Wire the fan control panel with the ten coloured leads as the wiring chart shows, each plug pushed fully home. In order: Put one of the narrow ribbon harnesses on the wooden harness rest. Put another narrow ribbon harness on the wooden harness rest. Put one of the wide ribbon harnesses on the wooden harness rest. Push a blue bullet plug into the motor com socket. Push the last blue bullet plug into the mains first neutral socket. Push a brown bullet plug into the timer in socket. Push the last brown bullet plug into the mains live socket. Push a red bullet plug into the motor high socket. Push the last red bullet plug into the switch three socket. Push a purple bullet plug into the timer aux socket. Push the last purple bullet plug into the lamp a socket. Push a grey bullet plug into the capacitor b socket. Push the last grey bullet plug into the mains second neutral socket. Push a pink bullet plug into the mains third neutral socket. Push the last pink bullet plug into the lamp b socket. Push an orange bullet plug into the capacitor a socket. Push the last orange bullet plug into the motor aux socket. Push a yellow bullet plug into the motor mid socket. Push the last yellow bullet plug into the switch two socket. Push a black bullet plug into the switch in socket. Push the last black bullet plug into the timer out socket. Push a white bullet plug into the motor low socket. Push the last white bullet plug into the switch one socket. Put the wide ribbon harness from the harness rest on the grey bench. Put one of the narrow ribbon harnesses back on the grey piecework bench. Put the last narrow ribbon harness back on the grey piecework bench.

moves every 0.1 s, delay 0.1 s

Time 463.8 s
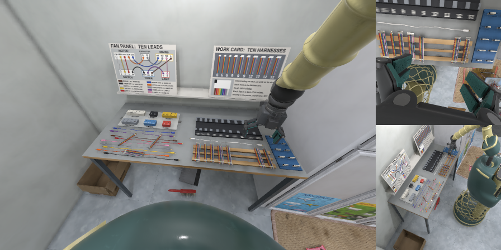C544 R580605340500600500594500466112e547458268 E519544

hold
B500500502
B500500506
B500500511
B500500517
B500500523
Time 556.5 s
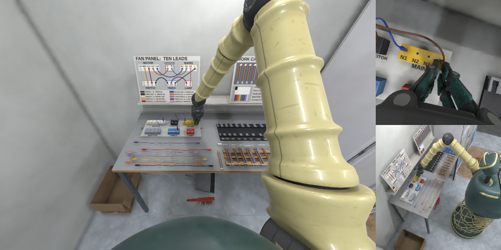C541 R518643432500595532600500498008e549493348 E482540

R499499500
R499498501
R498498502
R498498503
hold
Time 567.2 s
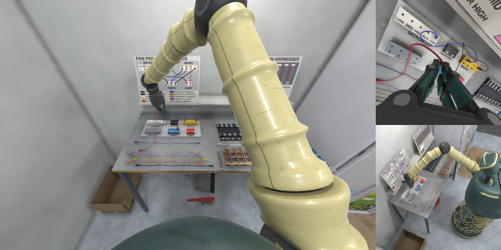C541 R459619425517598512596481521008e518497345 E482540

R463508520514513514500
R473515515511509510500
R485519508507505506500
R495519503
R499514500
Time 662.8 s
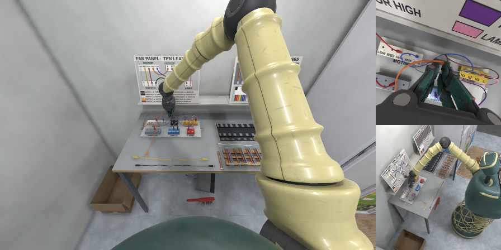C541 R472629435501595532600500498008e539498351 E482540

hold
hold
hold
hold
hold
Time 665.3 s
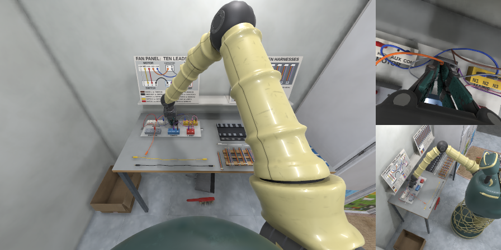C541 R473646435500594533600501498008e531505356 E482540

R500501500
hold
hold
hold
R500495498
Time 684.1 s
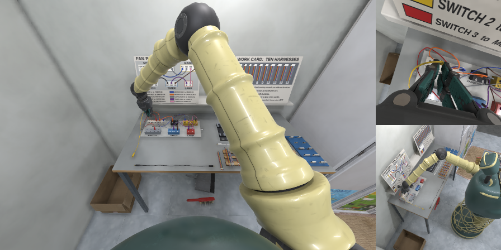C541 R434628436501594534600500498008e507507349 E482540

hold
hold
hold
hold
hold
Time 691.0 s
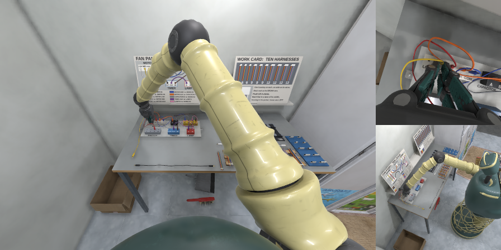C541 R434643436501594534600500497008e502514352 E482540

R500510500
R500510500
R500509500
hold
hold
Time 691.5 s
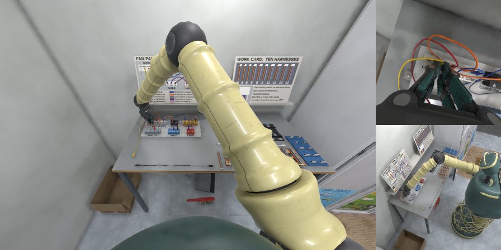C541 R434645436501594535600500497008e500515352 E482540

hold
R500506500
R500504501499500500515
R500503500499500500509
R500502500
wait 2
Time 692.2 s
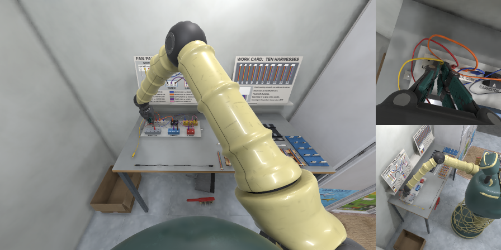C541 R434645436501594535600500497008e500515351 E482540

hold
hold
hold
hold
hold
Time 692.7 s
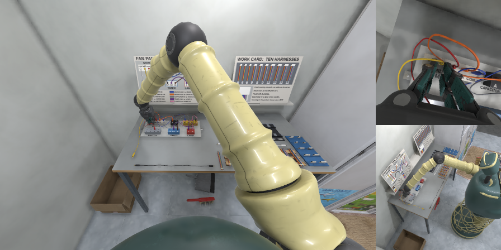C541 R434646436501594535600500497017e501515352 E482540

R500494498e506496500
R500485494
R500473490
R500463487
R500455488
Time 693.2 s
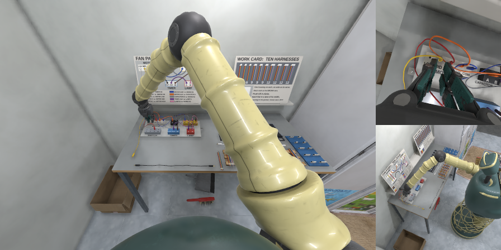C541 R434635432501594535600500497017e504507348 E482540

R501450488499500500500e519471487
R500448486498500500500
R499452481495500500500
R496467475489500500500
R494485471482500501500
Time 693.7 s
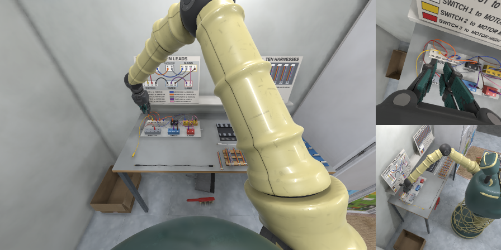C541 R433610423500596527600500497017e514494342 E482540

R492503467475501501500e523523528
R491513463470501501523
R490517462468501501500
R489517463468501501500
R489518464467501502500
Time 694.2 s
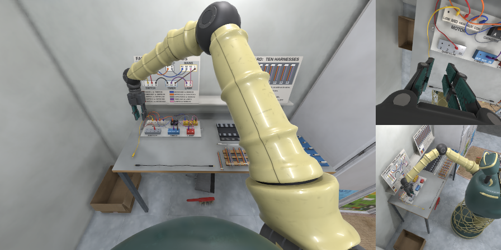C541 R429614405498598482600501495040e521506353 E482540

R489519464467501502500e501554530
R489521464467501502500e498557527
R489522463467501501500e495559524
R490524463468501501500
R490526465468501502500
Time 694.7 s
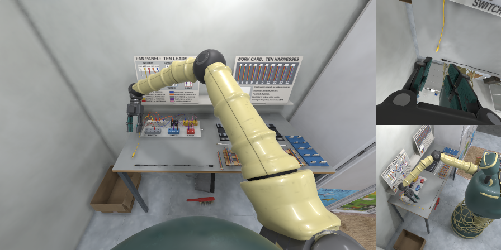C541 R423625385495571430600501493040e521533367 E482540

R492529468471501502500
R493530472475501501500
R494527480482500501500
R495523488489500501500
R498515495
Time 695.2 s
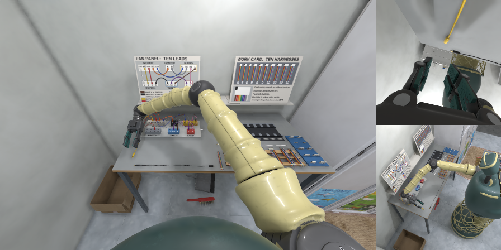C541 R419639371493535407600501492040e517562374 E482540

R500507498
hold
R500501500
hold
hold
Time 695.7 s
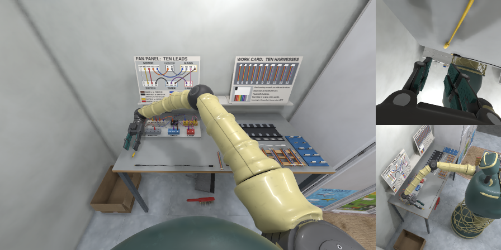C541 R418642371492533406600501492040e516566374 E482540

R500503499499500499480
R500508498
R501515498500501500500e502512502
R501519499500502500500
R501518499
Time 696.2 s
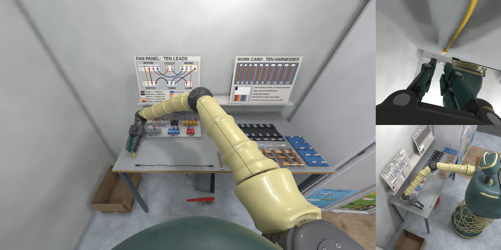C541 R419647370492532406600500491020e516569374 E482540

R500514498
R500509499
R501504500
hold
hold
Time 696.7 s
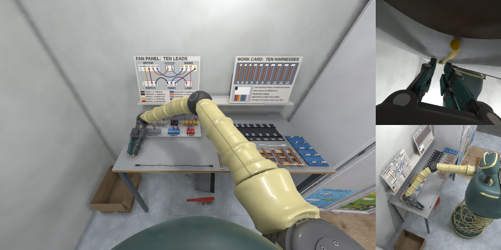C541 R419652370491532406600500490020e516573374 E482540

R500501500500500499490
R500501500500500499490
R501501500500500500480
hold
hold
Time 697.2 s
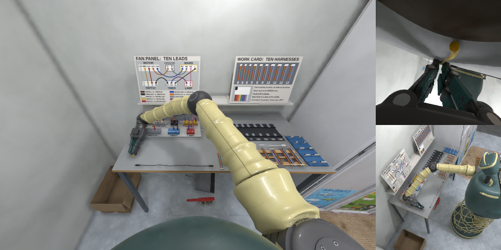C541 R419652370491531406600500490009e516573374 E482540

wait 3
R500495500
R500488500
R499473501501500500500
R500462502503500500500
R503461507508499499500e508464499
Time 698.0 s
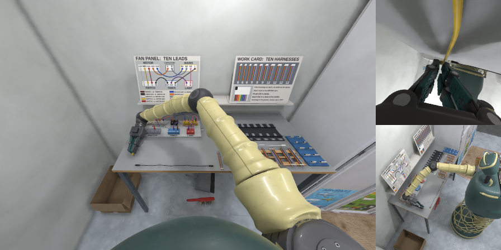C541 R419646370491532406599500490008e517569374 E482540

R505467512513499499500
R507475519520499499500
R509482524525499499500
R510484526529499499500
R510485526531498498500
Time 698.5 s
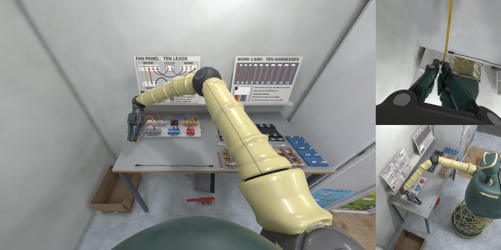C541 R422631378493558419600501491008e521545371 E482540

R511485526531498498500e505444479
R511486526530499498500e505447477
R511487526531499499500e502448474
R511488526531498499500e498449470
R510489526531498498500e492452467
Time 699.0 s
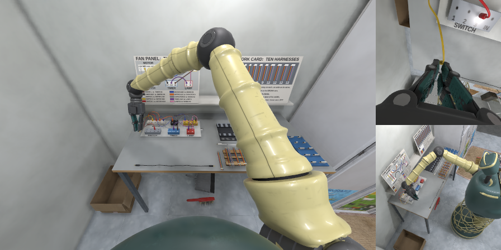C541 R428623392497593463600501494008e523515360 E482540

R510490527531499498500
R510495526530499498500
R509499523527499498500
R507507518522499499500
R505515513516499499500
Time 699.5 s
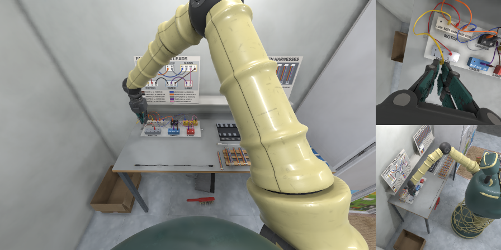C541 R434620408500598521600500498008e512491338 E482540

R503519507509500499500e477500489
R501519503504500500500
R501515501
R501509500
hold
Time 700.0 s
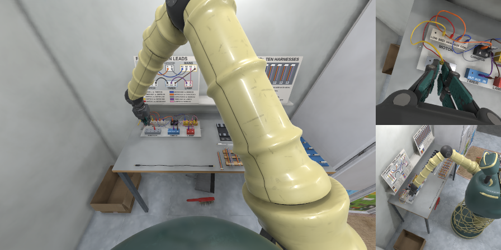C541 R436628411501595532600500498008e505492336 E482540

hold
R499500499
hold
hold
hold
hold
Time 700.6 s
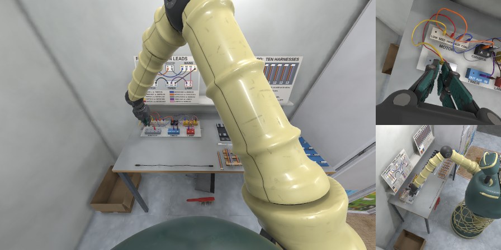C541 R436629411501595532600500498008e504493336 E482540

hold
R501502496500501500500
R501505494
R501510494
R501515497
R501521499
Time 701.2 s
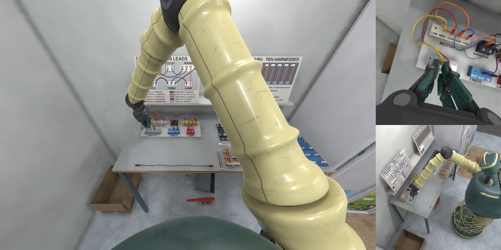C541 R436632409501595532600500497008e502493335 E482540

R500523500
R500518502
R499511504
R500505505
R500503504e501504504
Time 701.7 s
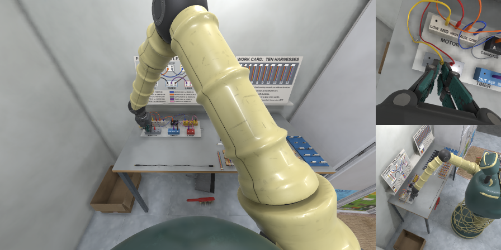C541 R436641410501595532600500497008e497499337 E482540

R500503502e501503503
R500504501e499503502
R500506500e497503501
R500508500e496504501
R500509500e496505501
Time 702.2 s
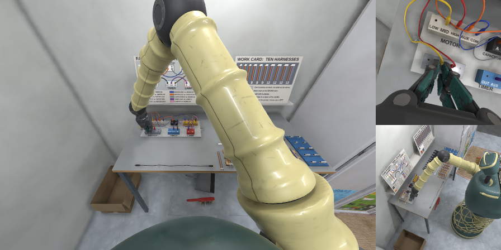C541 R436644411501595532600500497009e497500339 E482540

R501510500e496505502
R501510500500500500500e497505503
R501509500
hold
hold
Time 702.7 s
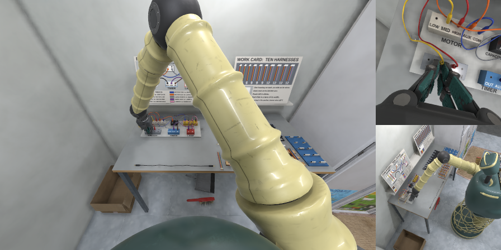C541 R436646411500594534600501498008e495502339 E482540

hold
R501505500
R501503500498500499515
R501502500498500499509
R501501500
hold
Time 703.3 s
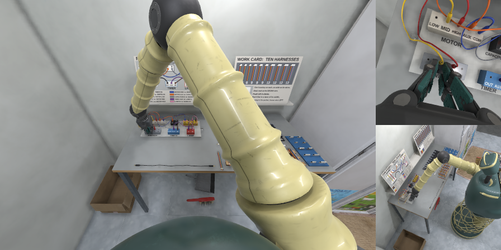C541 R436646411501595533600500498017e496502339 E482540

R500499500
hold
hold
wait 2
R500494497
R500486494
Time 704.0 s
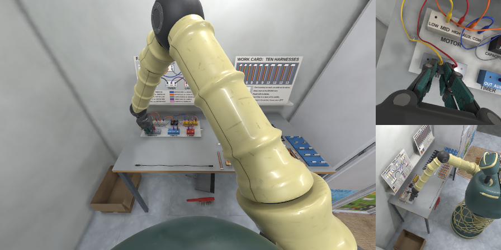C541 R436646410501595532600500498018e496501339 E482540

R500472490
R499461487
R499453487e520472484
R499450487e524472485
R503450487499499499500e527474486
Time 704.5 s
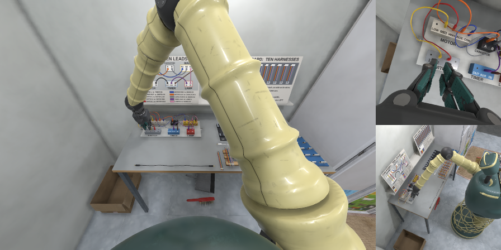C541 R436630405501595532600500498018e502491332 E482540

R508454486497497497500
R520469482493493493500
R532487479488489489500
R542502476485486485500
R549510474483483482500e531508521
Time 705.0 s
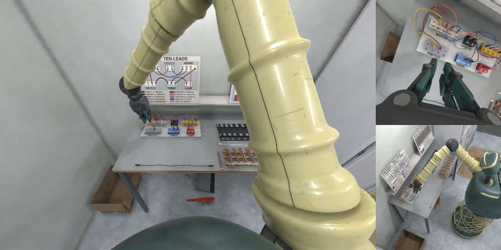C541 R444610396507597524599491508018e518480329 E482540

R552512472481482481500e528511522
R553512472481482481500e521510518
R553513471481481481500e513510515
R551514471481481480522e507511513
R551514472481482480500e502512512
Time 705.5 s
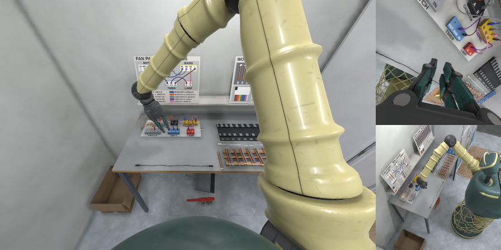C541 R474617379539592497580468551018e533485339 E482540

R551514473481482480500e499512511
R551513473481482480500e496511510
R550512473482482481500e493511509
R548513473482481481500e489513510
R547515473481481480500e484516511
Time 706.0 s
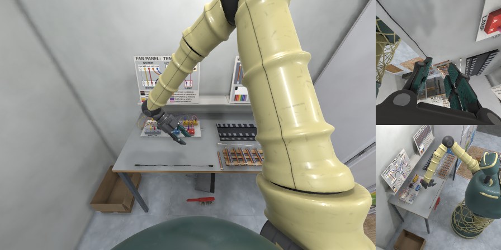C541 R499623365567573488549468581040e532489342 E482540

R546518473481482480500e481519512
R545520473482482481500e478523513
R541523475484483483500e475527515
R536526478486485485500e473531516
R525525485490490489500e477530515
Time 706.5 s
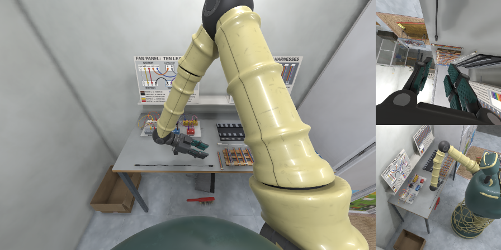C541 R523633351590543495510489599040e523499349 E482540

R515521491494494493500e484525512
R506514496497497497500e491515507
R502507499
R500502500
hold
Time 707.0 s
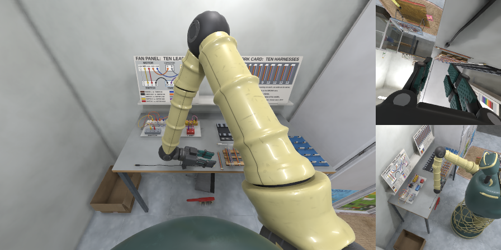C541 R531642346595532501499500600040e515510354 E482540

hold
hold
R500503501500501500481
R500508501500502500500
R501515502500503500500
R502520502500503500500
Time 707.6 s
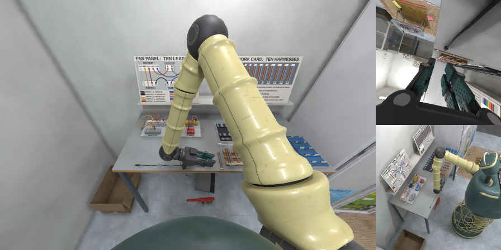C541 R531645346595532499501500600020e515512355 E482540

R502518501e499517510
R501514500500501501500
R500509500
R500505499
hold
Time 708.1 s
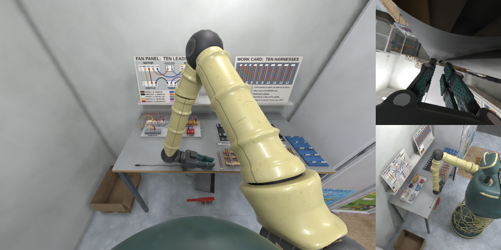C541 R532652347595532497504500600021e514519360 E482540

R500503500500500500490
R500503500500500501490
R500503500500500501482
hold
hold
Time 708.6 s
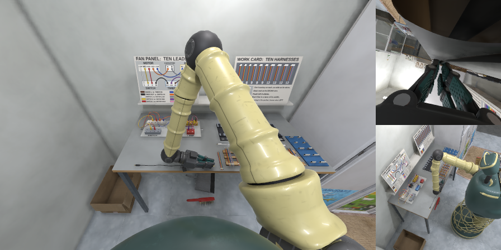C541 R532652347595531496504500600009e514520360 E482540

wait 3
R500497500
R499489500
R499473500500500501500e512475490
R497461502502501502500e518465485
R490462509505505505500e521463483
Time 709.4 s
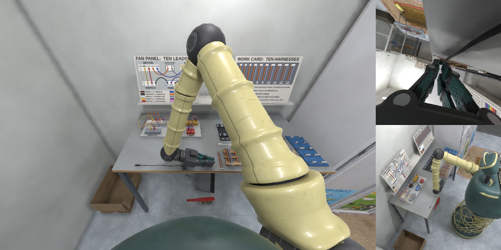C541 R532647347594533497503500600008e516514357 E482540

R481470516508509507500e521469485
R471479524512513511500e521477488
R465486529515515515500e521482491
R461489532517516517500e520485493
R460489533518517517500e518487493
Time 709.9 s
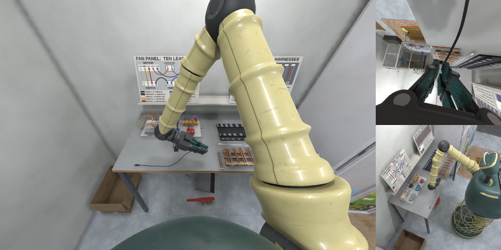C541 R519632357586550488523484596008e528498349 E482540

R459489533518518517500e516488493
R459488532518518518500e515488493
R460489531518517518500e513489494
R460491531519517518500e510491494
R459493531519518518500e507492494
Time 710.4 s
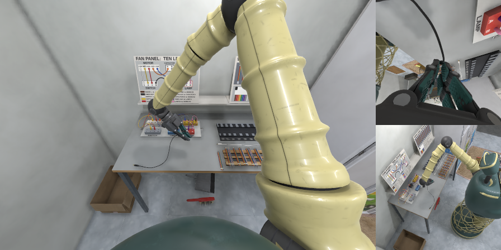C541 R497626375560579485560468573008e535492346 E482540

R458494531518518518500e504493494
R457492531519517519500e500492492
R457491531519517519500e496491491
R457492531519517518500e491491490
R457494530519518518500
